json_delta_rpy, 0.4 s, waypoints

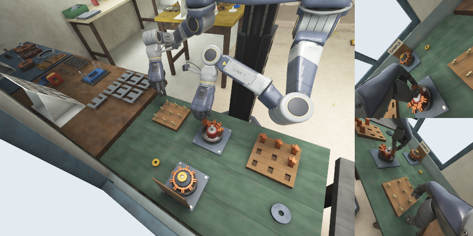R 345 -296 928, 0 0 -100, 87 50 0, 52, tips 15 14 124, 24 81 126, 6 80 125, -10 40 66, -21 39 59. L 426 -44 925, 0 10 -100, -100 0 0, 0, tips 16 -36 125, 17 -55 126, 6 -45 63, -10 -42 56, -22 -42 51. Base. Camera 780 165 1441, -46 -45 -77, -53 83 -17

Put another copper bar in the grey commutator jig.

{"right": {"position": {"x": 0.0, "y": -0.1, "z": 0.0}, "thumb": {"thumb_x": 0.1, "thumb_y": 0.7, "thumb_z": 0.0}, "index": {"index_x": 0.0, "index_y": -0.1, "index_z": 0.0}, "ring": {"ring_x": 0.0, "ring_y": 0.0, "ring_z": -0.1}, "little": {"little_x": 0.5, "little_y": 0.0, "little_z": -0.6}}, "left": {"position": {"x": 0.0, "y": 0.1, "z": -8.4}, "rotation": {"roll": 2.6, "pitch": -0.9, "yaw": 1.3}, "thumb": {"thumb_x": 2.8, "thumb_y": -16.9, "thumb_z": -6.0}, "index": {"index_x": 2.1, "index_y": 16.2, "index_z": -6.8}, "middle": {"middle_x": 0.0, "middle_y": 0.8, "middle_z": 0.7}, "ring": {"ring_x": -0.1, "ring_y": -0.2, "ring_z": -0.3}, "little": {"little_x": 0.5, "little_y": 0.5, "little_z": 0.7}}, "base": {"forward": -0.2, "left": 0.2, "turn_left": 0.0}}
